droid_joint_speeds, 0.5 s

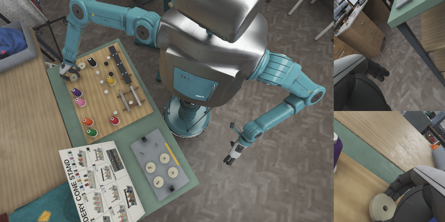R joints 27 93 -83 67 67 -3 65, 258 -760 26, 0 0 -100, 66 -75 0, 49, tips 15 15 124, 21 79 125, 4 81 125. L joints -31 52 -8 128 7 -48 48, 294 324 -14, 0 0 -100, -100 0 0, 96, tips 15 12 123, 21 -106 124, 4 -106 125. Torso joints 359. Base. Camera 477 44 928, -27 -15 -95, -41 91 -3

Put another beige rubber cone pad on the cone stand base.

[0.21, 0.47, 0.18, 0.77, -0.16, -0.41, 0.03, 0.65, 0.000, 0.006, -0.001, 0.001, -0.009, 0.000, 0.000, -0.008, -0.001, 0.00, 0.00, 0.00, 0.00, 0.00, 0.00, 0.00, 0.00, 0.000, 0.000, 0.000, 0.000, 0.000, 0.000, 0.000, 0.000, 0.000, 0.000, 0.000, 0.000, 0.000]
